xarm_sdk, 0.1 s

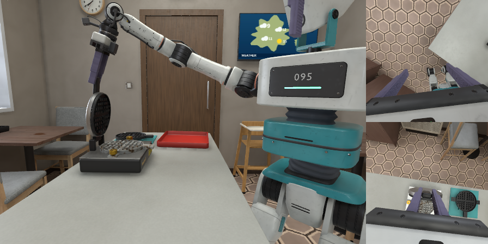R 548 -601 326, 24 -23 -94, -68 -73 0, 32. L 474 157 387, 0 0 -100, 0 -100 0, 128. Base. Camera 829 217 290, -67 -73 -15, -74 67 1
right.set_servo_cartesian([547.7, -600.7, 325.8, 180.0, -19.3, -43.0])
right.set_gripper_position(212)
left.set_servo_cartesian([474.1, 156.8, 387.4, -180.0, -0.2, 0.0])
left.set_gripper_position(850)
base.move(0.0, 0.0, 0.0)

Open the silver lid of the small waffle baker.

right.set_servo_cartesian([558.6, -606.8, 324.7, 180.1, -20.2, -42.5])
right.set_gripper_position(179)
left.set_servo_cartesian([475.0, 156.9, 386.9, -180.0, -0.1, 0.0])
base.move(-0.1, 0.0, 0.0)
